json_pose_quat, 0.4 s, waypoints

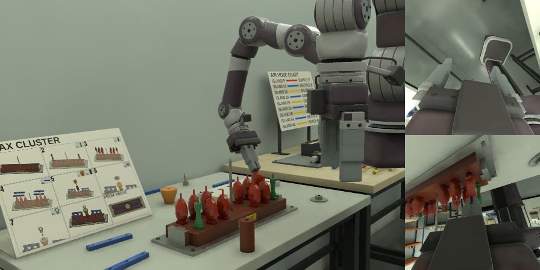R 303 -287 952, -31 55 -78, -86 -50 -1, 4. L 240 409 1093, 1 -1 -100, 0 -100 1, 94. Base. Camera 425 1041 1222, 3 -99 -12, -100 -3 -3
{"right": {"position": [0.303, -0.287, 0.952], "rotation": [0.169, -0.818, 0.468, 0.288], "gripper": 0.004}, "left": {"position": [0.240, 0.409, 1.093], "rotation": [0.004, 1.000, 0.000, 0.003], "gripper": 0.094}, "base": [0.000, 0.000, 0.000]}

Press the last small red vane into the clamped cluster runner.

{"right": {"position": [0.303, -0.289, 0.950], "rotation": [0.169, -0.818, 0.468, 0.287], "gripper": 0.000}, "left": {"position": [0.240, 0.408, 1.093], "rotation": [-0.001, 1.000, 0.000, -0.001]}}
